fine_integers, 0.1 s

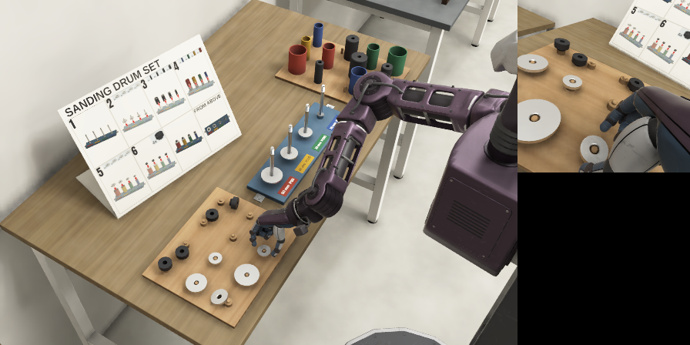R 411 185 26, -5 37 -93, 98 18 2, 25, tips 13 13 105, 13 65 105, 5 37 62, -8 34 55, -18 33 50. Base. Camera -71 744 1107, 44 -50 -74, -75 -66 0
41084,18487,2557,-18116,-21842,-3780,2494,1280,1314,10462,1269,6486,10526,494,3651,6173,-809,3380,5488,-1781,3291,4972,0,0,0

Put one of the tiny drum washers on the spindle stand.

41032,18409,1749,-18120,-21842,-3812,2801,1230,1111,10456,1229,6697,10520,541,3664,6223,-761,3383,5544,-1790,3297,5016,0,0,1
